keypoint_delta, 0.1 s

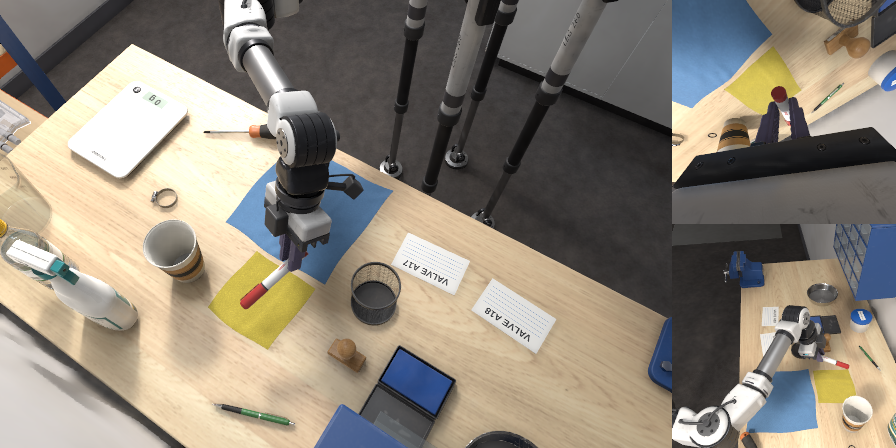R -91 720 309, -18 92 -35, 57 -20 -80, 15. Camera 855, -2 89 46, 100 3 0

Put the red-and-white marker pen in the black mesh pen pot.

R524456477547507508519510527
